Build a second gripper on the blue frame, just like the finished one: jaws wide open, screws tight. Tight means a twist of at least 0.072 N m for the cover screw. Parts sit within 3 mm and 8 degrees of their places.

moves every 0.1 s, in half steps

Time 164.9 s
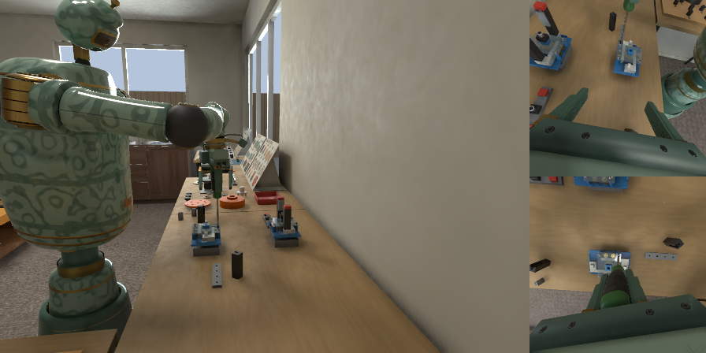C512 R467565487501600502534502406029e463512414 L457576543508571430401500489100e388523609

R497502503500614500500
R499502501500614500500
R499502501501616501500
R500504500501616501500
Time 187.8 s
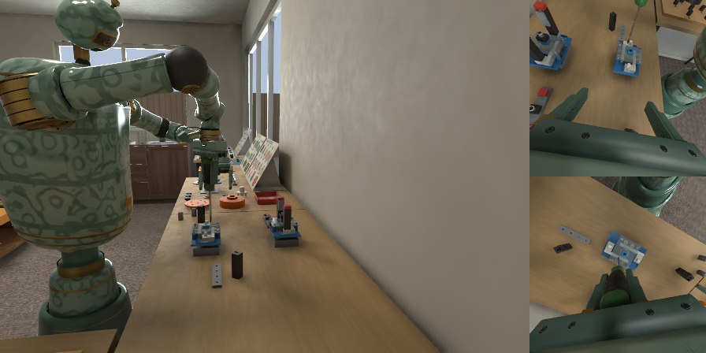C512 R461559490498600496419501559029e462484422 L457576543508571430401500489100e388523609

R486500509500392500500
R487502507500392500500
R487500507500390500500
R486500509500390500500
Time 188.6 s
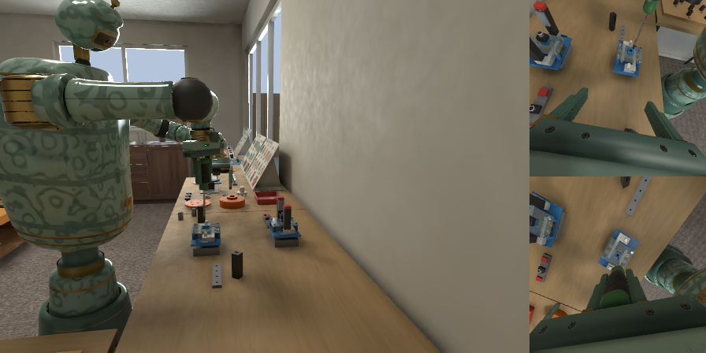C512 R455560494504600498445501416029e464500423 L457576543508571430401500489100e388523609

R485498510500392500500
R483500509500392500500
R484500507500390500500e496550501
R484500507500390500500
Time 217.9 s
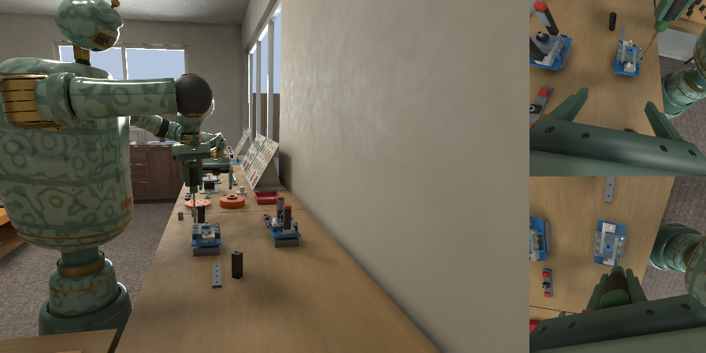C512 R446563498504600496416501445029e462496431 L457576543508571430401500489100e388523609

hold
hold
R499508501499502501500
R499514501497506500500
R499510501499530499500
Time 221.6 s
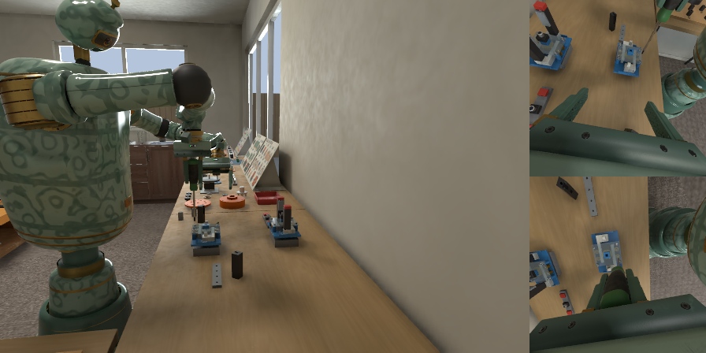C512 R447560494502600494406500466029e463492428 L457576543508571430401500489100e388523609

R503498489500394500500e506546480
R501500490500394500500e504544479
R501500490500396500500
R501498490500396500500
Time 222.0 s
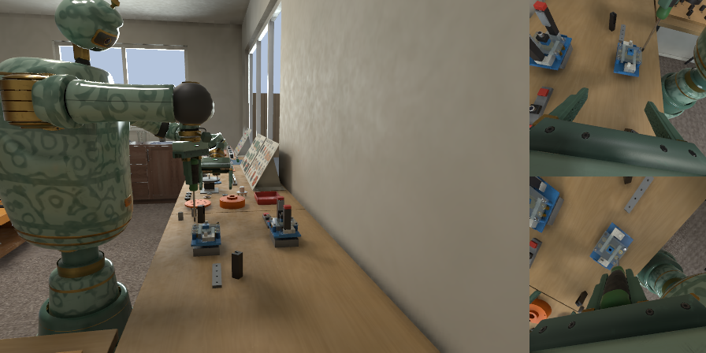C512 R448560492505600497457500410029e464502424 L457576543508571430401500489100e388523609

R500498492500394500500
R500500492500394500500
R501502490500396500500e496556479
R500502489501396501500
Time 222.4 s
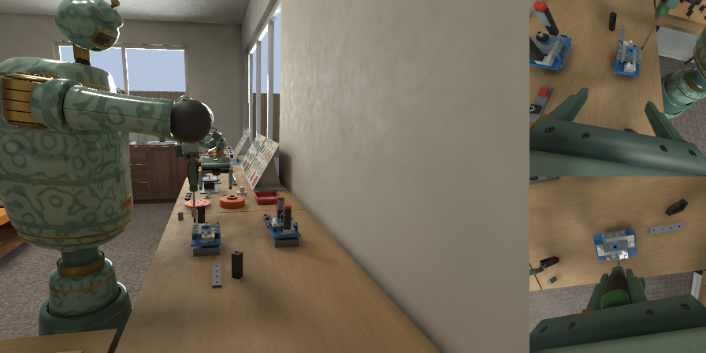C512 R448560490505600502533500406029e463512419 L457576543508571430401500489100e388523609

R500502489500394500500
R499500490500394500500
R497500489500394500500e487548487
R497500489500394500500e486550492
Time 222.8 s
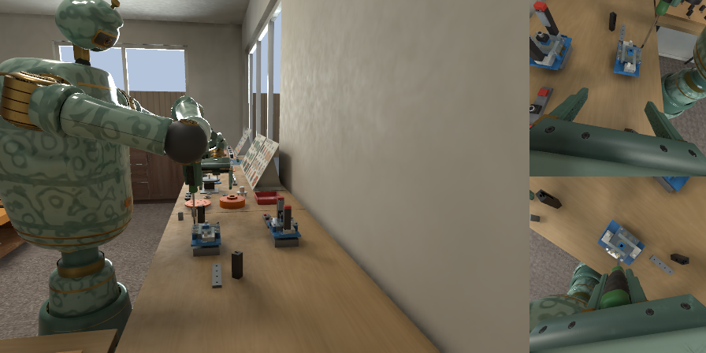C512 R448561488502600505590500457029e461522416 L457576543508571430401500489100e388523609

R499500490500396500500e486544494
R500500489500396500500e486538497
R500502489500400500500e487534499
R499504490500408500500e487530501
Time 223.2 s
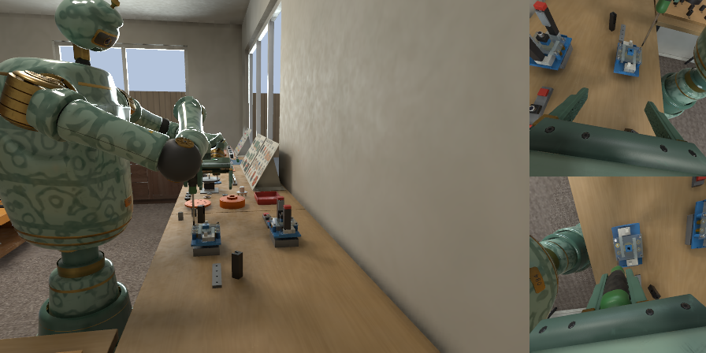C512 R449561485498600505595501532029e458531415 L457576543508571430401500489100e388523609

R499504493500422500500e489524506
R499502496500440500500
R499502499500468500500
R500500500500490500500
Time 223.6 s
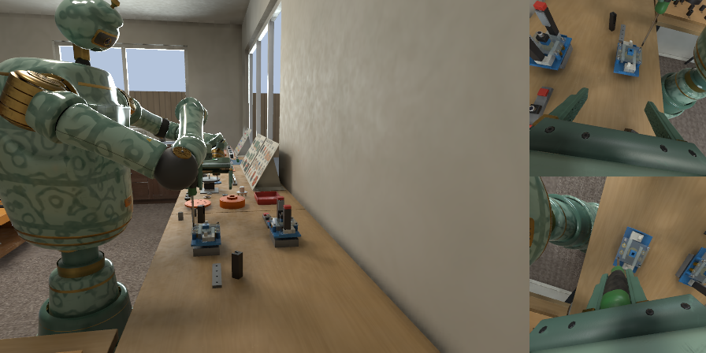C512 R449562484496600504572501569029e456535416 L457576543508571430401500489100e388523609

hold
hold
R500512497500502500500
R501522496500512500500
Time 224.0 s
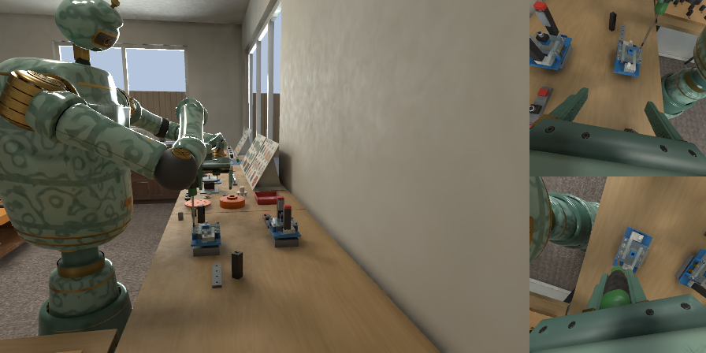C512 R449563484495600504572501569029e456536416 L457576543508571430401500489100e388523609

R501516499501552499500
R500504500500592497500e508482489
R500502500499614499500
R503502500500618500500e515464490
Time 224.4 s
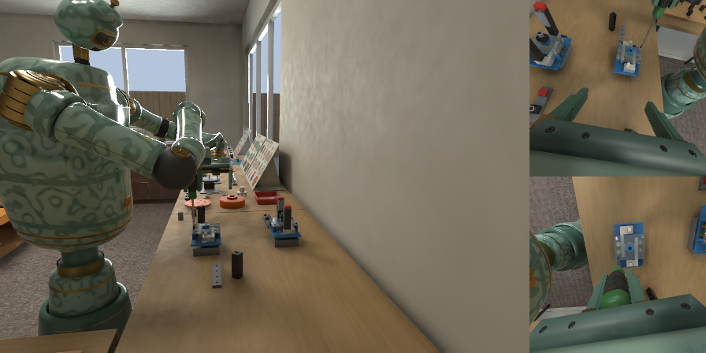C512 R449564484499600506598500519029e457533413 L457576543508571430401500489100e388523609

R501502499500618500500
R501502499499620499500e517458497
R501502499497620500500
R501502499497618500500
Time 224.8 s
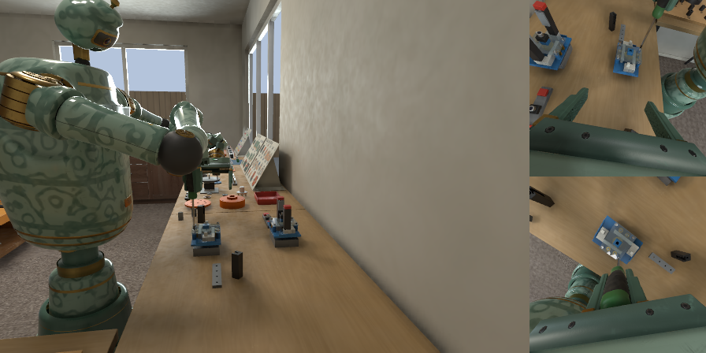C512 R449564484503600505577501437029e460524412 L457576543508571430401500489100e388523609

R500502497499618499500e514450506
R500502497499618499500
R501502499497618500500
R503502500497618500500e509452514
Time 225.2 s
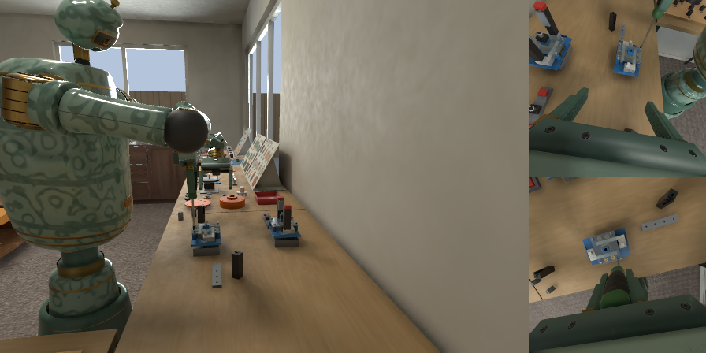C512 R449564484505600501501501400029e463513414 L457576543508571430401500489100e388523609

R501502499499618499500
R499502499499618499500
R501502499499618499500
R501502499500618500500e501460507
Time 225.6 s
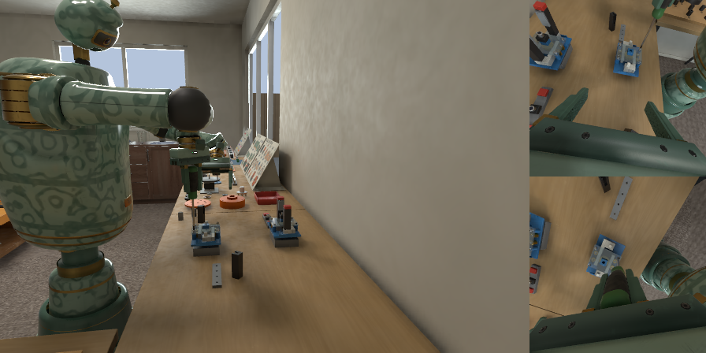C512 R449564484504600496424500435029e464503417 L457576543508571430401500489100e388523609

R501500499500618500500
R499500499499618499500
R499502499499618499500e497464509
R497502497499616499500
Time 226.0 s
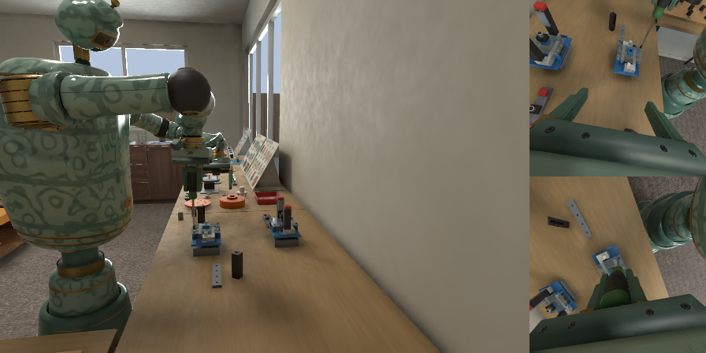C512 R449564484500600494400500506029e464494418 L457576543508571430401500489100e388523609

R497502497500616500500
R499502499500618500500
R499502499500618500500
R499502499499618499500e494468500
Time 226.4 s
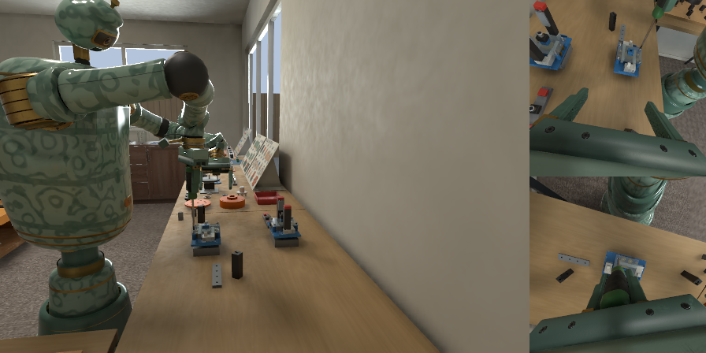C512 R449565484495600498449499586029e463486417 L457576543508571430401500489100e388523609

R500502500499618499500
R500500500499618501500
R500500500500618500500
R500500500499614499500
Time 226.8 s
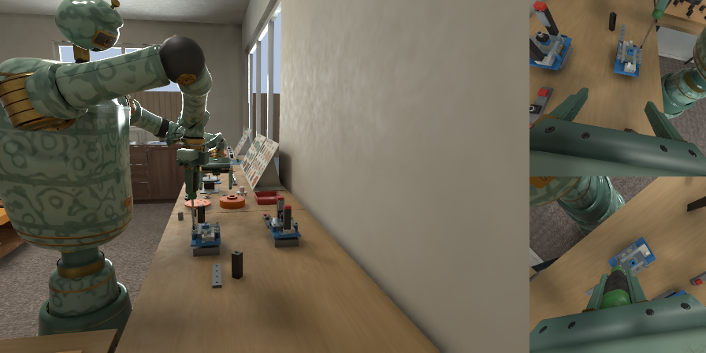C512 R449565484494600502534500594029e461478418 L457576543508571430401500489100e388523609

R500500500499606499500
R496502501499596501500e464420545
R497500500499574501500e444400571
R501500499499538499500
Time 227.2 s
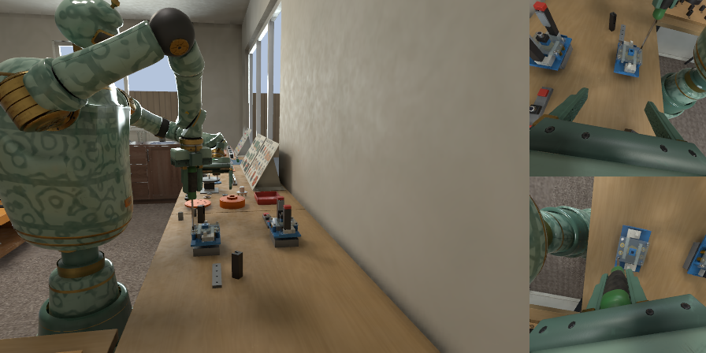C512 R448565484496600505583500555029e453462426 L457576542508571430401500489100e388523609

R501500499
hold
hold
R500494500497472500500
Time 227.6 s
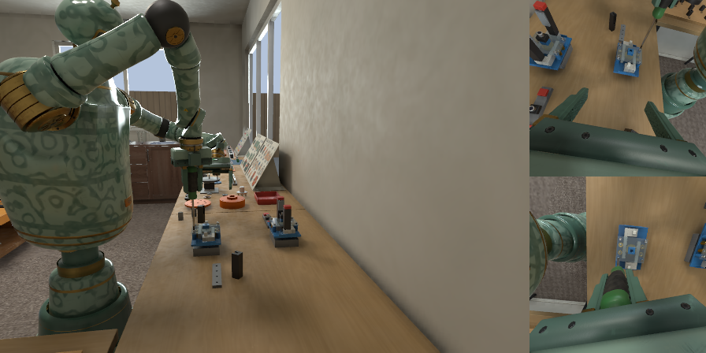C512 R449565484497600506589500547029e452460428 L457576543508571430401500489100e388523609

R500486500497442500500
R500486500500412500500
R501490499500392500500
R501496499500384500500
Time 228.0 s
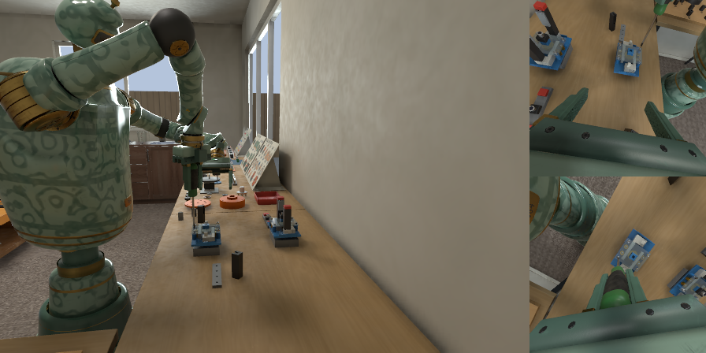C512 R449562484495600502547500588029e456467423 L457576543508571430401500489100e388523609

R500498497500382500500
R499500499500380500500
R500500500500380500500
R500500500500382500500
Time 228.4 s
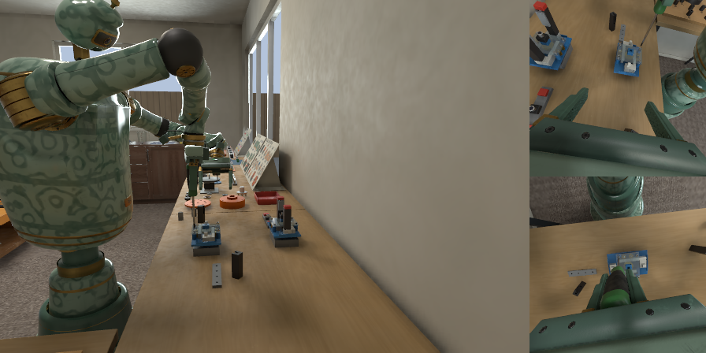C512 R449562484495600498462500592029e460477420 L457576543508571430401500489100e387523609

R500500500500382500500
R500498500500382500500
R501498499500380500500
R501498499500380500500
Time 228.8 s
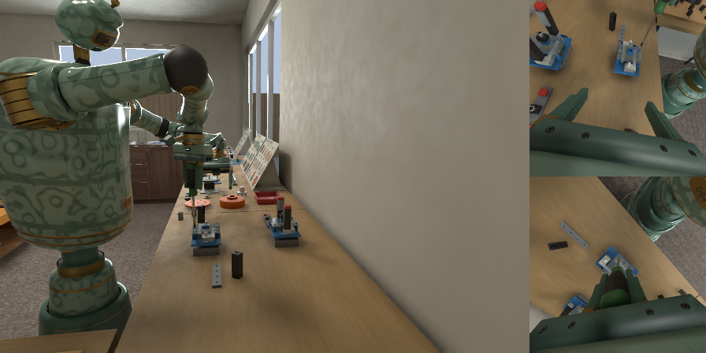C512 R449562484498600495404500529029e463485419 L457576543508571430401500489100e388523609

R499500499500382500500
R497500500500382500500
R499500501500382500500
R499500501500382500500
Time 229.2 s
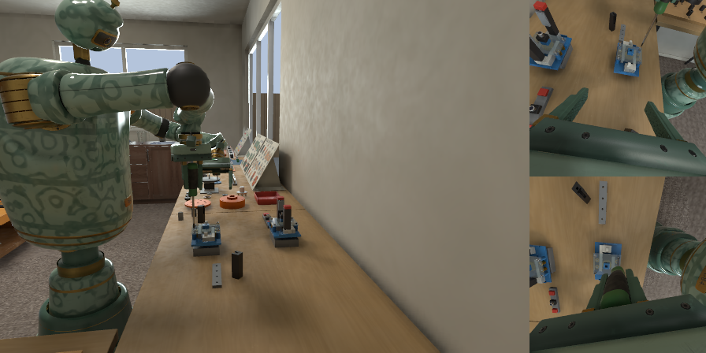C512 R449562484503600495417500445029e464493417 L457576543508571430401500489100e388523609

R499500501500380500500e503550489
R497500503500380500500
R499500501500382500500
R499498501501382499500
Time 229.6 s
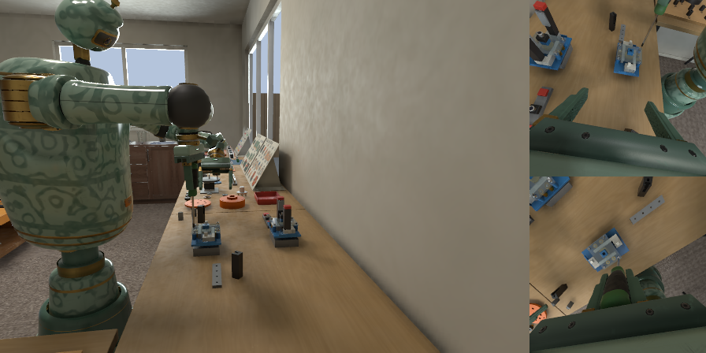C512 R449562484505600499490499401029e464503415 L457576543508571430401500489100e388523609

R497498500501380499500e496554484
R497500500500382500500
R500500500500382500500
R500500500500380500500e490552493
